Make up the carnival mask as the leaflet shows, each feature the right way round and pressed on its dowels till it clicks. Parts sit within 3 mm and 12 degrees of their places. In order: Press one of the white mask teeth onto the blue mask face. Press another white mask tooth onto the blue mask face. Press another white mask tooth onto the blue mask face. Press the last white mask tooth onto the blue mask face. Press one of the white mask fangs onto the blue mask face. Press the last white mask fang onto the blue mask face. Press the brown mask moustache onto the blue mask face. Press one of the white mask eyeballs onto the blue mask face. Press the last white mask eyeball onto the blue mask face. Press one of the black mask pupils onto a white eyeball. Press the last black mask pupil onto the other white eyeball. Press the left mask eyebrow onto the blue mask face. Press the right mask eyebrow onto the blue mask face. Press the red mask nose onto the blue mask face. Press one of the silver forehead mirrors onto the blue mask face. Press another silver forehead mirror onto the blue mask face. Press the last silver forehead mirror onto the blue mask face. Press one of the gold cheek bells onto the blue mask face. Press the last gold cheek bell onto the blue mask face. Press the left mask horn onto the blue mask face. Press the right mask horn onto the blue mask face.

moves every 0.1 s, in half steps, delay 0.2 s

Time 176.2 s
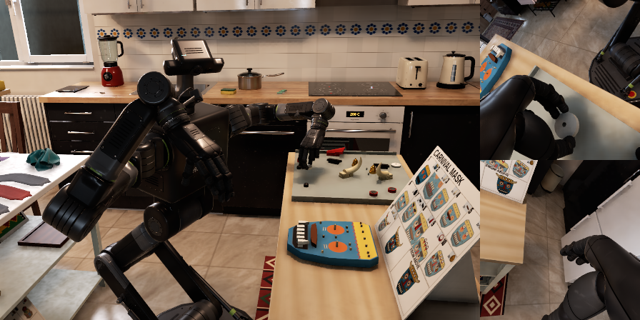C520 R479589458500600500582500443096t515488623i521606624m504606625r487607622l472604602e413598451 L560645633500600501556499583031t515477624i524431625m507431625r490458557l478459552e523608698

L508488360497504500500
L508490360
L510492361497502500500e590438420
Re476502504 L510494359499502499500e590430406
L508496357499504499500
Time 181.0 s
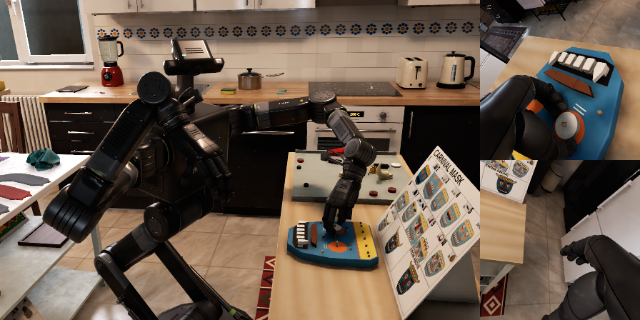C520 R479589458500600500582500443096t515488623i521606624m504606625r487607622l472604602e413598451 L564651527500600500562500578041t515482625i524426626m507426626r490457557l478458551e571586618

L503500500r500500504l500500502
Lr500500502l500500502
L503498500r500500502
L504496501r500500502l501500502
L504484501
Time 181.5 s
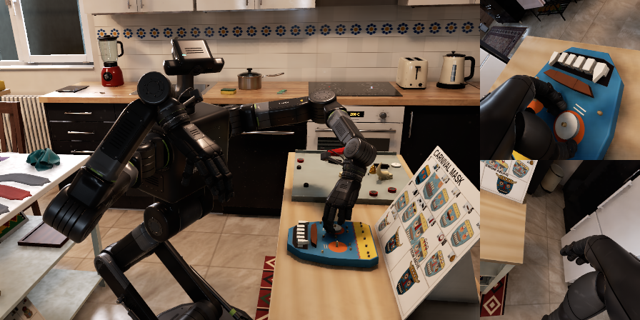C520 R479589458500600500582500443096t515488623i521606624m504606625r487607622l472604602e413598451 L563651527500600500562500578043t515482625i523424626m507425626r490458563l478460556e571586618

L503468500r500501501l501500502e494468497
L513458513500494500500r500501501
L531460540500482500500
L552466573500468500500l500501501
L568470598500456500500e484468606
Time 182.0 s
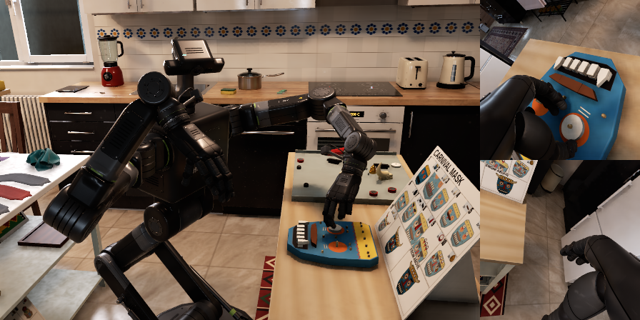C520 R479589458500600500582500443096t515488623i521606624m504606625r487607622l472604602e413598451 L564644528500600500561500580043t515482625i523424626m507425626r490459565l479460559e571582622

L577474612500450500500e476468616
L578480617501446501500e469476617
L577488615501448501500e465488610
L580490615501446501500
L580492615500446500500
